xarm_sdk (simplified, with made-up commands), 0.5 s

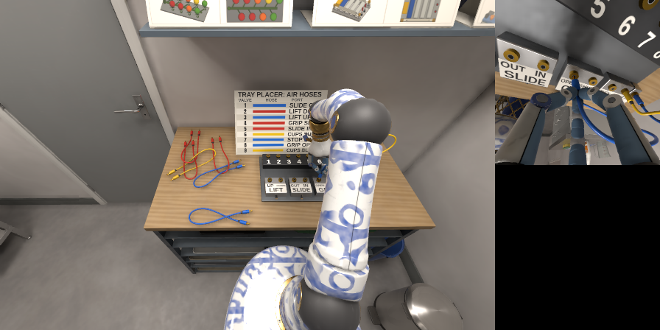R 520 -149 103, -25 -23 -94, -3 -97 24, 4, tips 0 -9 147, 7 7 147, -10 6 147. Base. Head 0 50. Camera 17 151 734, 64 0 -77, 0 -100 0
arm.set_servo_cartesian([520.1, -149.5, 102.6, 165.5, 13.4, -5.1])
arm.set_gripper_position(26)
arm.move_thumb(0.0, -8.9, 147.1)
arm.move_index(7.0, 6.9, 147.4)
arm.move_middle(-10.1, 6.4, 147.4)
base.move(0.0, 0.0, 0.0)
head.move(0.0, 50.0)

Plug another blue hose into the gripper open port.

arm.set_servo_cartesian([519.0, -152.0, 97.2, 165.5, 13.4, -5.0])
arm.set_gripper_position(0)
arm.move_thumb(0.0, -6.7, 146.1)
arm.move_index(-1.9, 5.1, 143.0)
arm.move_middle(-2.5, 0.6, 142.7)
